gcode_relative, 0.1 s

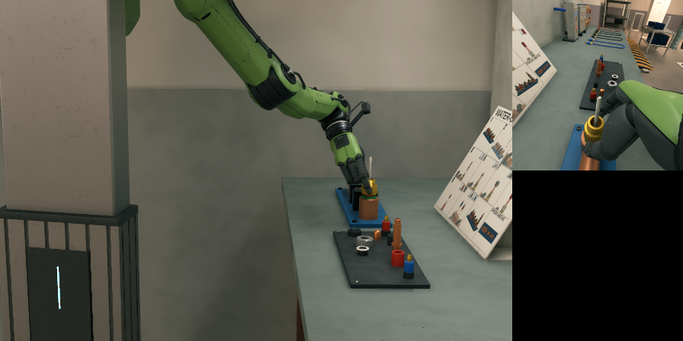R 316 -570 91, 2 -45 -89, -100 -6 0, 26, tips 15 19 124, 15 76 125, 6 43 72, -10 41 63. Base. Camera -1669 -723 560, 95 20 -22, 21 -98 1

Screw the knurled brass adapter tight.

G91 G1 X-0.2 Y-0.7 Z-0.5 A0.0 B0.0 C0.0 S26.3
M100 (middle) 0.0 -0.1 0.9
